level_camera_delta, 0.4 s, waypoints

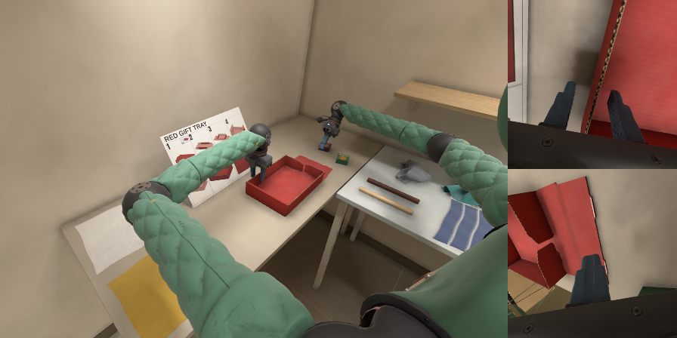R 368 625 1094, -39 79 -47, 51 61 61, 0. L 37 651 861, 0 100 0, 77 0 -64, 40. Base. Camera 701, 2 58 82, 100 -3 0

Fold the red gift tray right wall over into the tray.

R500500500501500499501 L500500500500500500460 B500500500
